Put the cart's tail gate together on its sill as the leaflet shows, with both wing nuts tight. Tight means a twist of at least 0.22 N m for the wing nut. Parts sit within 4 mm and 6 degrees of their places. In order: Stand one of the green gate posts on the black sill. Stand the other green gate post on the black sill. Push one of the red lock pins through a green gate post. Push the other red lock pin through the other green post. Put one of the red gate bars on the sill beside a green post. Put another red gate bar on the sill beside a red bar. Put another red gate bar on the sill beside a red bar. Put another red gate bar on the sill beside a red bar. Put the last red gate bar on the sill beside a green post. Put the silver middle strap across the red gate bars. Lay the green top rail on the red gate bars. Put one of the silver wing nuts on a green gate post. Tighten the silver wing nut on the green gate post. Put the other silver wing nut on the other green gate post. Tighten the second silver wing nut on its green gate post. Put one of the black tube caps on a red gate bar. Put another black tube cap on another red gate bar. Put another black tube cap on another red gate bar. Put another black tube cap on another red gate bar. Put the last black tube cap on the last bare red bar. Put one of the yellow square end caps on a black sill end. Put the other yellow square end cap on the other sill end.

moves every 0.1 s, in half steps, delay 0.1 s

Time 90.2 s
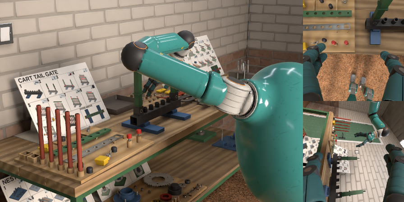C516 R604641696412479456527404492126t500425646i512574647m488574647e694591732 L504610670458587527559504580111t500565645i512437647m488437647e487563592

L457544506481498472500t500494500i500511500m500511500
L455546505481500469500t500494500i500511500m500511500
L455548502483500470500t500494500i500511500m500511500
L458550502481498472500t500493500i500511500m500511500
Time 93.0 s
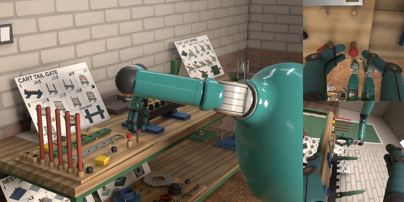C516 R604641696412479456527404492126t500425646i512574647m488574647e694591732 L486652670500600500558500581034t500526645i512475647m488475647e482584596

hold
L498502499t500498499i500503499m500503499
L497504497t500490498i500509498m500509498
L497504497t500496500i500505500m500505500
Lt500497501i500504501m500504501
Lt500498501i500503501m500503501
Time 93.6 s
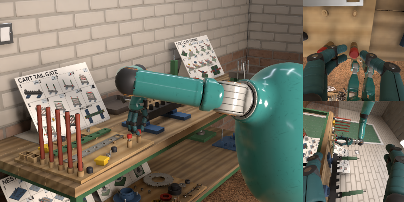C516 R604641696412479456527404492126t500425646i512574647m488574647e694591732 L486652670500600500558500581023t500520644i512480646m488480646e481584596

Lt500497501i500504500m500504500
Lt500496500i500506500m500506500
Lt500495500i500505500m500505500
Lt500495500i500505500m500505500
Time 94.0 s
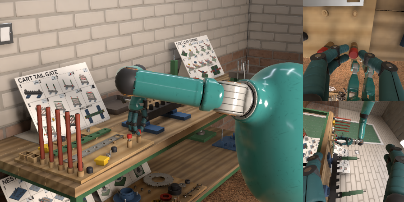C516 R604641696412479456527404492126t500425646i512574647m488574647e694591732 L486652670500600500558500581017t500518646i512484647m488484647e481584596

Lt500501500i500505500m500505500
Lt500501500i500501500m500506500
Lt500487494i500509496m500509496
Lt500473487i500517492m500516492
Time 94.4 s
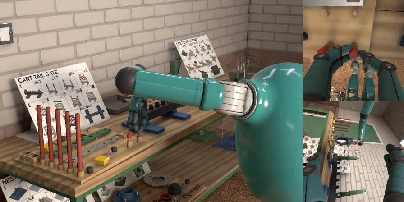C516 R604641696412479456527404492126t500425646i512574647m488574647e694591732 L486652670500600500558500581013t500519646i512488647m488489647e481584596

Lt500471485i500518491m500517491
Lt500476488i500516492m500516492
Lt500477489
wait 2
L500496500t500473485i500520490m500520489
L500492500t500472484
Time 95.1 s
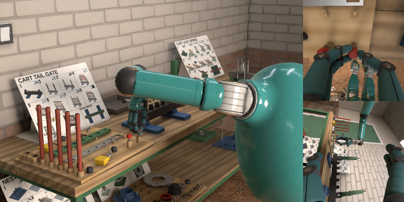C516 R604641696412479456527404492126t500425646i512574647m488574647e694591732 L486652670500600500558500581008t500515645i512489646m488490646e481584596

L500486500t500470483i500522489m500522488
L500484500
L500478500
L498472499t500470483i500523488m500523488
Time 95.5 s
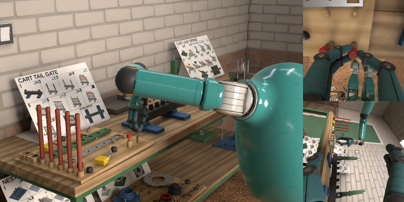C516 R604641696412479456527404492126t500425646i512574647m488574647e694591732 L486650670500600500558500581008t500514644i512489646m488490646e482583596

L500468500
L503468500
L504470501502500504500
L506474505506500508500
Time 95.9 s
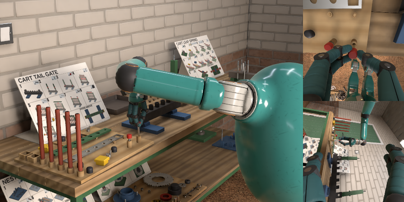C516 R604641696412479457527404492126t500425646i512574647m488574647e694591732 L486644670500600500558500581007t500514644i512489646m488490646e482581595

L510480510510500513500
L514484514513500519500
L516490518517500524500e504484495
L519496521519500528500
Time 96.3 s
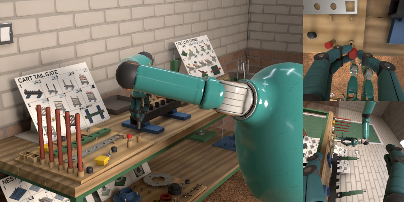C516 R604641696412479456527404492126t500425646i512574647m488574647e694591732 L488639672490599507558500581007t500514644i512489646m488490646e482578594

L521500522520500529500
L522504520521500528500
L520500519521500528500
L520500519521500528500
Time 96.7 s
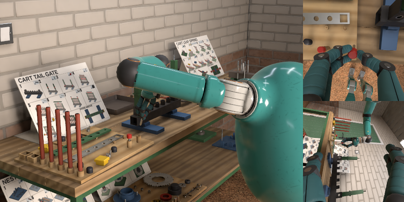C516 R604641696412479457527404492126t500425646i512574647m488574647e694591733 L492638677469593521558501581007t500514644i512489646m488490646e483577595

L519500521520500529500
L518502522520500529500
L518504522520500529500
L516504521521500528500e506514541
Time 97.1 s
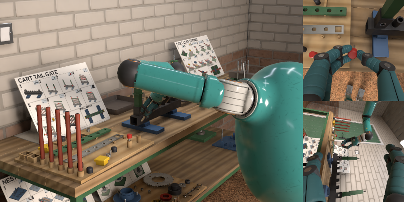C516 R604641696412479456527404492126t500425646i512574647m488574647e694590732 L495638682450579535558501581007t500514644i512489646m488490646e483579601

L516504521523500529500
L516504521520500529500
L516508521520500529500
L514510521520500529500
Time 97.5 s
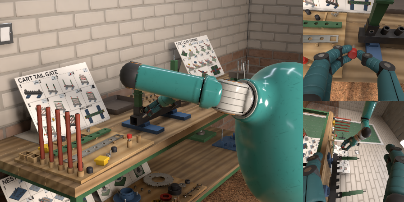C516 R604641696412479456527404492126t500425646i512574647m488574647e694591732 L498638687435560546558500582007t500514644i512489646m488490646e485583610

L512514520521500528500e520522558
L511516522521500528500e528510564
L512518523520500529500e537498574
L511518522520500529500e556474589
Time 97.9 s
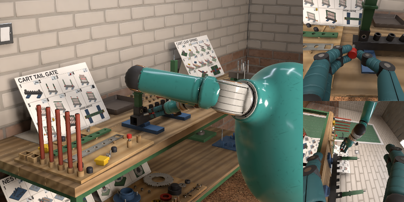C516 R604641696412479456527404492126t500425646i512574647m488574647e694591732 L501641692424537554558500582007t500513644i512489646m488490646e489588623

L509518520520500529500e569470595
L505514519520500526500e571484584
L500512518515500523500e558500562
L495510516512498517500i500524487m500523487e540510543
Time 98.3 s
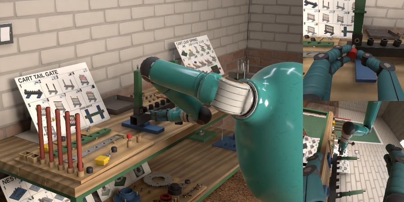C516 R604641696412479456527404492126t500425646i512574647m488574647e694590732 L503644697419511558558500581007t500513644i512489646m488490646e502584642

L491508514507498511500
L491506508503500505500e513502513
L492502506502500501500
L496502505e511492506
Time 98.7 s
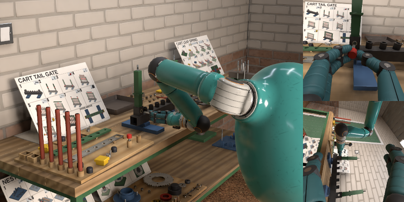C516 R604641696412479457527404492126t500425646i512574647m488574647e694591732 L501645700419500558558500581007t500513644i512489646m488490646e508585648

L496500502
hold
hold
hold
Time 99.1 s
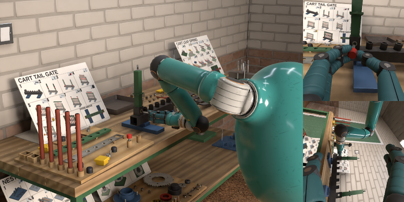C516 R604641696412479456527404492126t500425646i512574647m488574647e694591732 L500646700418500558558500582007t500513644i512489646m488490646e510584649

L500498503500498500500e509496508
L499498507502496501500
L500498510500494503500e520498516
L500498510502492504500
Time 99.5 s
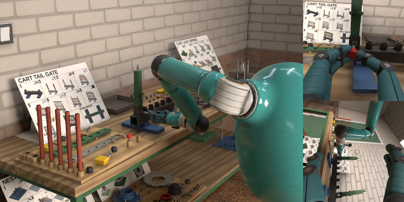C516 R604641696412479457527404492126t500425646i512574647m488574647e694591732 L500645701418499557557500582007t500513644i512489646m488490646e511584650

L500500510503492503500e521500515
L498500506
Le512494507
hold
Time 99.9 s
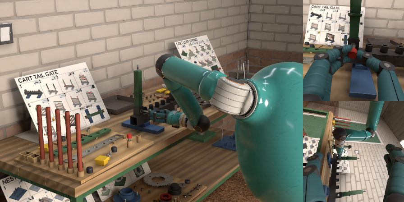C516 R604641696412479456527404492126t500425646i512574647m488574647e694590732 L500645703415497553553500585007t500513644i512489646m488490646e515583653

hold
hold
hold
hold
Le511496506
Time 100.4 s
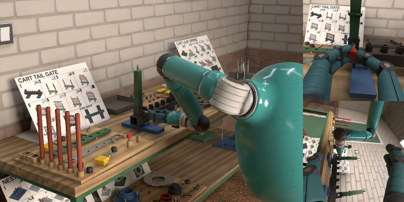C516 R604641696412479456527404492126t500425646i512574647m488574647e694591732 L500645703415497553553500585007t500513644i512489646m488490646e516583654

L498500499e516492508
hold
L497498500e515492507
L496502502
